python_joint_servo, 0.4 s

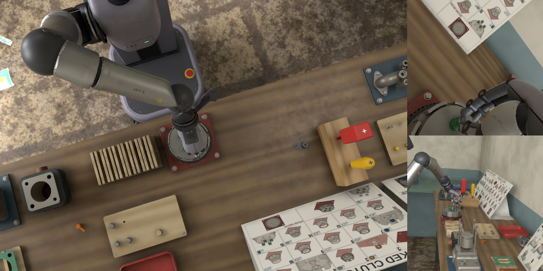R joints 151 4 49 109 -74 -49 92, 456 72 118, -1 1 -100, 100 -5 -1, 5, tips 12 31 104, 20 45 105, 5 51 106, -8 35 47. Torso joints 621. Base. Camera 548 61 1122, -11 3 -99, 30 95 0
arm.servo_j([2.635, 0.076, 0.864, 1.900, -1.287, -0.860, 1.598])
arm.gripper.move(0.005)
arm.move_thumb(0.012, 0.031, 0.104)
arm.move_index(0.020, 0.045, 0.105)
arm.move_middle(0.005, 0.051, 0.106)
arm.move_ring(-0.008, 0.035, 0.047)
torso.move(0.621)
base.move(0.000, 0.000, 0.000)

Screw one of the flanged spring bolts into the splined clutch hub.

arm.servo_j([2.547, -0.255, 0.819, 1.468, -0.869, -1.446, 2.217])
arm.gripper.move(0.000)
arm.move_thumb(0.013, 0.044, 0.099)
arm.move_index(0.019, 0.040, 0.102)
arm.move_middle(0.004, 0.043, 0.102)
